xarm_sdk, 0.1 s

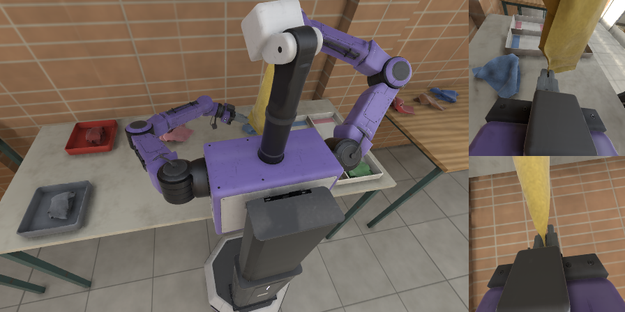R 509 -140 1300, 74 4 -67, -6 100 0, 6. L 498 -75 980, -20 -90 -38, -98 22 0, 2. Base. Camera -283 189 1667, 63 -17 -76, -23 -97 3
right.set_servo_cartesian([509.2, -140.3, 1299.9, -179.8, 48.1, -176.4])
right.set_gripper_position(54)
left.set_servo_cartesian([498.4, -74.8, 979.8, -179.4, -67.7, -103.3])
left.set_gripper_position(21)
base.move(0.0, 0.0, 0.0)

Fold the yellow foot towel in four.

right.set_servo_cartesian([509.1, -140.2, 1300.0, -179.8, 48.1, -176.4])
right.set_gripper_position(40)
left.set_servo_cartesian([498.5, -74.8, 980.7, -179.3, -67.7, -103.4])
left.set_gripper_position(0)
